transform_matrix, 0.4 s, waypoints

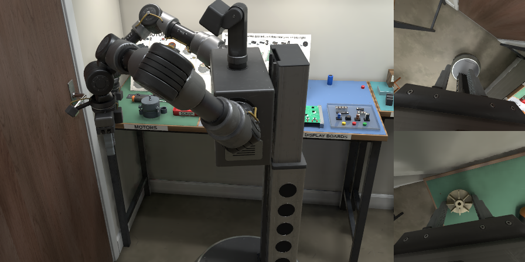R 574 -455 14, 7 -1 -100, -18 -98 0, 58. L 428 280 302, 0 0 -100, 13 -99 0, 39. Base. Camera 165 1321 962, 2 -86 -51, -100 1 -4
right matrix: 0.981 -0.182 0.069 0.574 -0.182 -0.983 -0.012 -0.455 0.070 -0.001 -0.998 0.014; gripper: 0.058
left matrix: 0.992 0.126 -0.002 0.428 0.126 -0.992 -0.003 0.280 -0.002 0.003 -1.000 0.302; gripper: 0.039
base: 0.000 0.000 0.000

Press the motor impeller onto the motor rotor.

right matrix: 0.980 -0.186 0.070 0.545 -0.185 -0.983 -0.012 -0.452 0.071 -0.001 -0.997 0.076; gripper: 0.051
left matrix: 0.992 0.126 -0.001 0.428 0.126 -0.992 -0.003 0.280 -0.002 0.003 -1.000 0.302
